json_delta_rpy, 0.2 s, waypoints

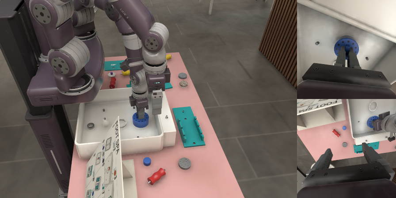R 324 -306 1113, 1 0 -100, 0 100 0, 94. L 294 -101 845, 0 0 -100, 17 -99 0, 13. Base. Camera 230 -895 1637, 10 75 -66, 99 -13 0

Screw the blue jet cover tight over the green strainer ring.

{"right": {"position": {"x": 0.1, "y": 0.0, "z": -0.1}, "rotation": {"roll": 0.0, "pitch": -0.1, "yaw": 0.0}}, "left": {"position": {"x": -0.1, "y": 0.2, "z": -1.3}, "rotation": {"roll": 0.1, "pitch": 0.1, "yaw": -4.5}, "grip": 0.00}}
